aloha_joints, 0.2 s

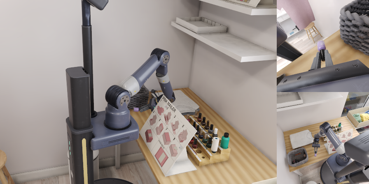R joints -16 67 85 41 77 21, 342 229 66, -70 46 -55, 55 84 0, 15. Torso joints 534. Base. Camera -482 -1271 1034, 42 80 -44, 89 -45 4
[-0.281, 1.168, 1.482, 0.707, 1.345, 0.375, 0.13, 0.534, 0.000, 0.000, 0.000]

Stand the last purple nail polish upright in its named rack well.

[-0.270, 1.071, 1.471, 0.619, 1.386, 0.494, 0.09, 0.534, 0.000, 0.000, 0.000]
